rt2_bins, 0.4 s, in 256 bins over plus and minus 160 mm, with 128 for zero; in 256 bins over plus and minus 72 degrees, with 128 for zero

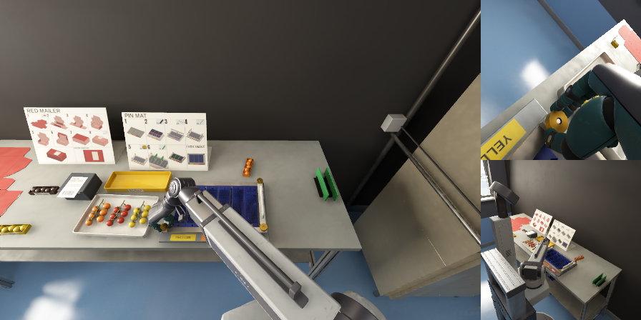R 403 484 67, 0 0 -100, -28 96 0, 21, tips 16 29 122, 23 65 123, 6 66 123, -7 29 66, -17 30 62. Base. Head 1 46. Camera 34 175 832, 70 2 -72, 3 -100 0

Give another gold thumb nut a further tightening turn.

0 128 128 128 128 128 115 240 128 128 128 128 128 128 128 128 128 128 128 128 128 128 128 128 128 128 128 128
